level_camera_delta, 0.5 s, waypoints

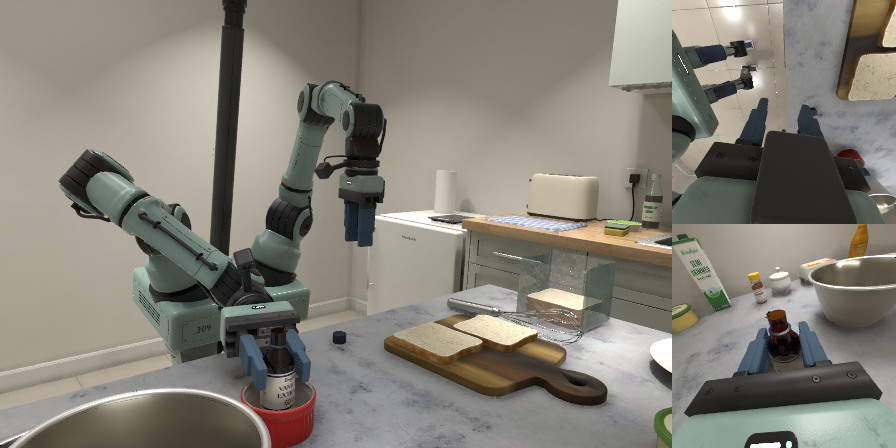R -55 261 538, 40 17 -90, -91 0 -41, 41. L 50 178 948, 0 100 0, 43 0 -90, 45. Camera 341, 0 16 99, 100 -3 0

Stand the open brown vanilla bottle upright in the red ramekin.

R500516501500500500491 L500500500
